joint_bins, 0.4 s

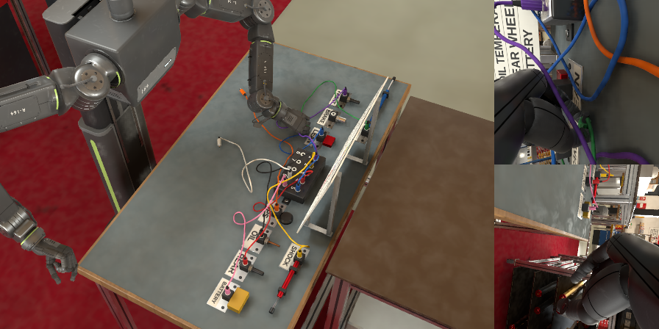R joints 50 121 -130 112 -106 -42 123, 154 -555 120, 44 -55 -71, 78 62 0, 12, tips 13 22 105, 13 57 105, 6 36 62, -8 34 56, -18 33 50. L joints 43 52 -94 104 -12 -71 58, 464 287 11, 24 63 -74, -94 33 -2, 2, tips 11 -29 105, 13 -50 106, 5 -37 58, -9 -35 51, -18 -34 46. Torso joints 761. Base. Camera 900 -897 1381, -31 55 -78, 89 46 -3

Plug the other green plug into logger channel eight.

128 128 128 128 128 127 128 40 128 128 128 128 128 128 128 128 128 128 128 128 128 128 128 131 134 130 138 131 125 124 0 128 125 127 129 131 127 128 128 128 128 128 128 128 128 128 128 128 128 128
